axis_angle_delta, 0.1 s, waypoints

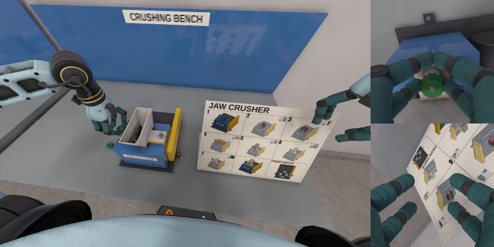R 331 -332 314, 0 -1 -100, 87 49 0, 36, tips 19 -26 131, 19 26 131, -19 26 131, -19 -26 131. L 368 283 181, 0 0 -100, 98 -19 0, 0, tips 19 6 127, 19 -5 126, -19 -19 131, -19 19 131. Camera 127 6 550, 60 5 -80, 9 -100 0

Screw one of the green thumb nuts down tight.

right position: 0.0 0.1 0.0; gripper: 3.7; thumb: 0.0 0.0 0.1; index: 0.0 0.0 0.0; middle: 0.0 0.0 0.0; ring: 0.0 0.1 0.0
left position: 0.2 0.0 -0.2; rotation: 0.00 0.02 -1.00 5.1; thumb: 0.0 -0.7 -0.4; index: 0.0 1.3 -0.7; middle: 0.0 2.6 -1.2; ring: 0.0 -2.8 -1.4
